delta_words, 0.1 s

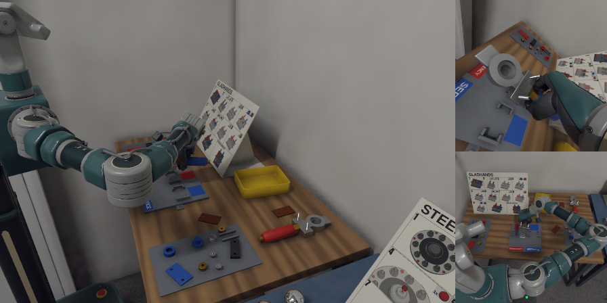R -165 567 981, 0 100 0, -38 0 93, 0, tips 16 38 120, 23 49 122, 4 47 121, -10 44 57, -22 41 51. Base. Camera 1530, 0 46 89, 100 1 0

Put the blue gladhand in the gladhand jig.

R right 25 down 5 near 44 tipaway 0t501529486i495484491m501490494r500499500l500500500 B500500500
